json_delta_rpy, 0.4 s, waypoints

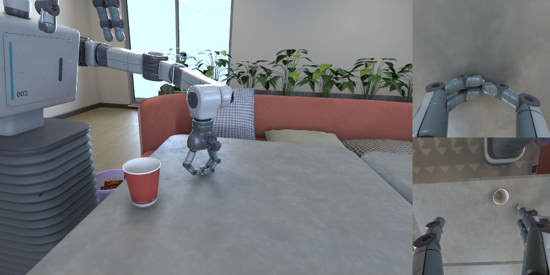R 552 -307 1133, 0 0 -100, 0 100 0, 126, tips 0 -75 146, 12 74 147, -12 74 147. L 682 -31 751, 0 0 -100, -75 -66 0, 0, tips 0 10 130, 12 -6 130, -12 -6 130. Camera 805 -655 1093, -17 93 -33, 98 18 2

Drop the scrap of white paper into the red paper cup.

{"left": {"position": {"x": -11.8, "y": -14.6, "z": 72.3}, "rotation": {"roll": -2.2, "pitch": -2.4, "yaw": 0.1}, "thumb": {"thumb_x": 0.0, "thumb_y": -0.6, "thumb_z": -0.5}, "index": {"index_x": 0.0, "index_y": 0.5, "index_z": -0.2}, "middle": {"middle_x": 0.0, "middle_y": -0.1, "middle_z": -0.1}}}
